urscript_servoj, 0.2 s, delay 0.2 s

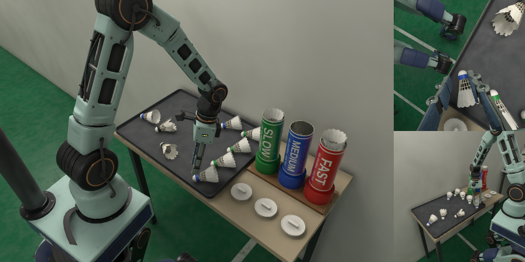R joints 7 26 -11 125 10 46 30, 333 -83 87, -24 12 -96, 81 58 -13, 36. Torso joints 279. Camera -214 -517 845, 60 46 -66, 56 -82 -6
servoj([0.1309, 0.4526, -0.1936, 2.1791, 0.1670, 0.7957, 0.5163])
rq_move(188)
set_torso([0.279])

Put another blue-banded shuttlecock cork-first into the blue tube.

servoj([0.1454, 0.5231, -0.1792, 2.1828, 0.1896, 0.7216, 0.4932])
